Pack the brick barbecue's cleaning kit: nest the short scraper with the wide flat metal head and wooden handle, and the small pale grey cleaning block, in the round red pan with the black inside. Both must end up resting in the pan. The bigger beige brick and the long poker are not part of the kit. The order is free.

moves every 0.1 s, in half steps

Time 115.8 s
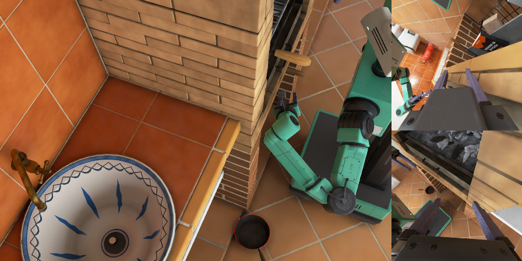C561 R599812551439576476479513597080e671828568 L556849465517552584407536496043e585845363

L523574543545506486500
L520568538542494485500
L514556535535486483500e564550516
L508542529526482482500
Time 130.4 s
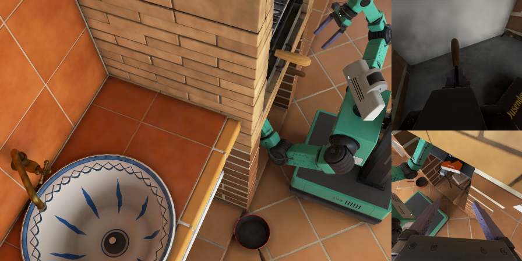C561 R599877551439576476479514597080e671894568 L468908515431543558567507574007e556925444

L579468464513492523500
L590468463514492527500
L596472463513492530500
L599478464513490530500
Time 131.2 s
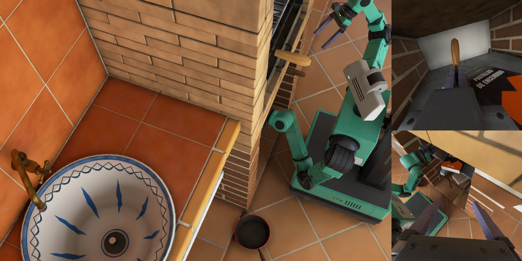C561 R599877551439576476479514597080e671894568 L506902501416501555554517582007e590953425

L577556465513510520500
L562570456508514514500
L551578448503516510500
L542580440499518506500
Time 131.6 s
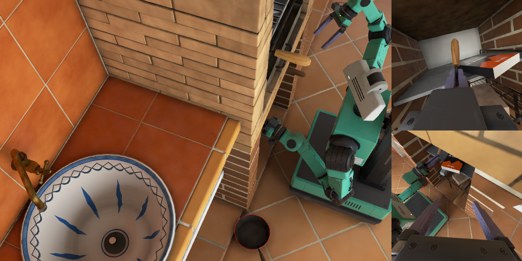C561 R599877551439576476479514597080e671894568 L522917490423486562559518578007e618952409

L536582436497520502500
L535582435493520501500
L534582433490520497500
L531582433489520496500
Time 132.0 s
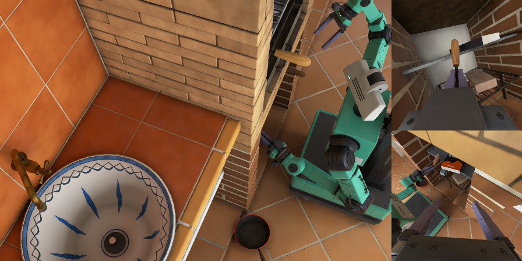C561 R599877551439576476479513597080e671894568 L530935476433489574571522567007e632942395

L527586431489518493500
L524586430488514491500
L522588434488508491500e513474477
L519592437490504490500e513484490
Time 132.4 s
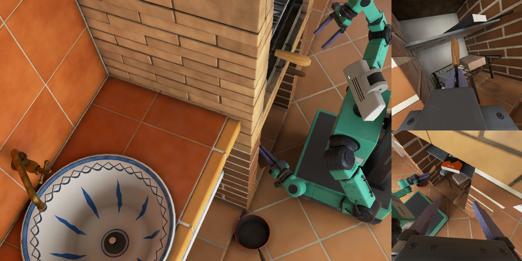C561 R599877551439576476479513597080e671894568 L535953462441499581579524557007e635935386

L519594437490500490500e510490497
L522594437491498489500e510492500
L526594442491494489500e511496507
L527594443491492489500e511500511
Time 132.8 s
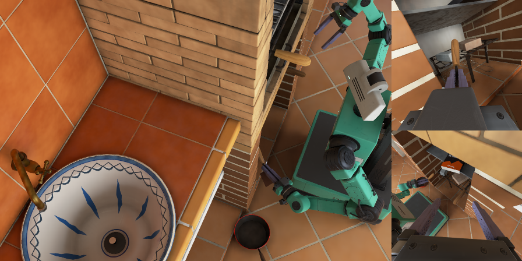C561 R599877551439576476479513597080e671894568 L540974449441509580580521557007e637933386

L531594445493490488500
L534592446495488486500
L537586443496486485500
L536580436496482485500
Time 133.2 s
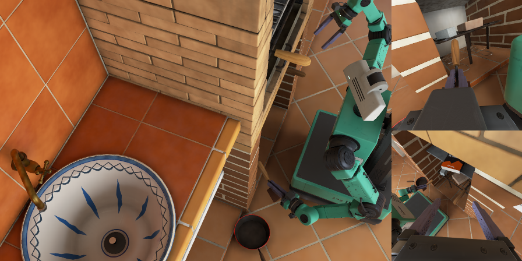C561 R599877551439576476479513597080e671894568 L547994436435518574576516563007e639934390

L534572423495478484500
L525562412496474482500
L508548400498470484500
L489536392499464486500
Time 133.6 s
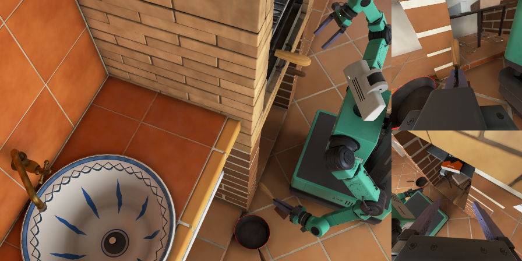C561 R599877551439576476479513597080e671894568 L552999417425528560564510576007e641934392

L465524393499458486500
L442516403499454486500
L425506424500454487500
L417498443501456489500
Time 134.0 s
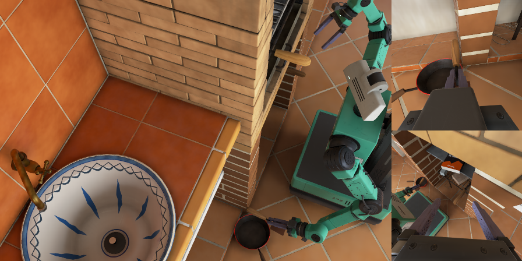C561 R599877551439576476479513597080e671894568 L541999397413537534538504592007e640937395

L418490460504464492500
L425488472504472495500
L434488480505476496500
L443488486503480498500
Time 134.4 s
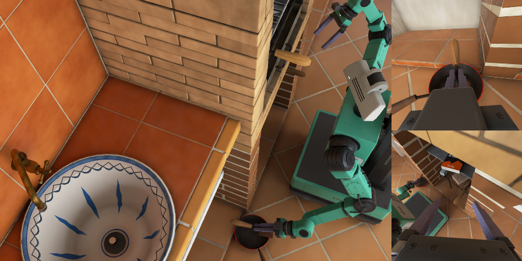C561 R599877551439576476479513597080e671894568 L525999390410541514516500599007e635942398

L454492490502484499500
L465496494503488500500
L480498498
hold
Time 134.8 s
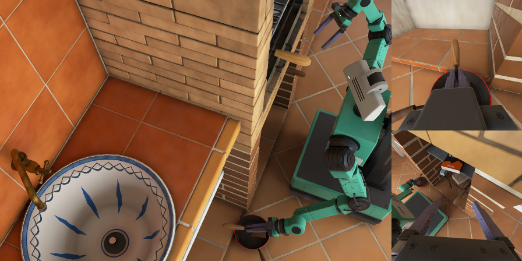C561 R599877551439576476479513597080e671894568 L518999388409542507507498600007e631945401

hold
hold
hold
L500516500
L498536501498498501500
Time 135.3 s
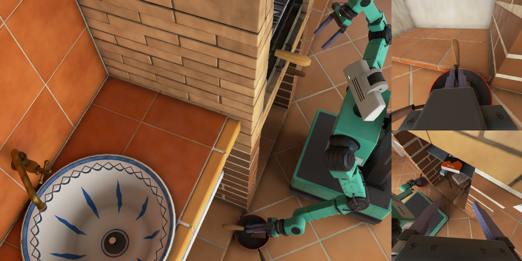C561 R599877551439576476479513597080e671894568 L518999388409542507507499600007e630946401

L497544502
L498542501
L498538501
L498532501499498498500
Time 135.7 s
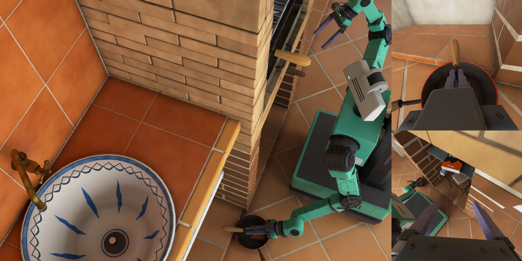C561 R599877551439576476479513597080e671894568 L517999389409541506506499600007e624950406

L497524500
L500518500499500498520
L500508500500500500500
hold
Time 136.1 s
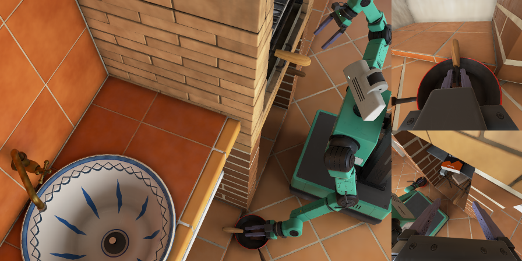C561 R599877551439576476479513597080e671894568 L517999389409542505506500600027e621951407

hold
hold
hold
L520492500502502499500
L539482498500502497500
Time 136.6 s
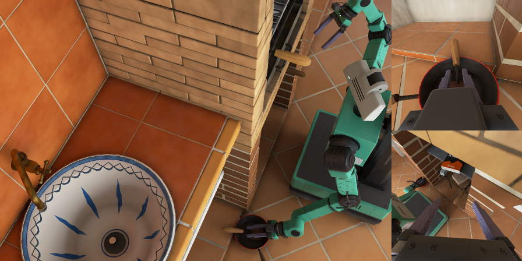C561 R599877551439576476479513597080e671894568 L518999389410542506506499600027e623950406

L548474503498502491500
L541468514496502482500
L517462532489500470500
L495454549485496461500
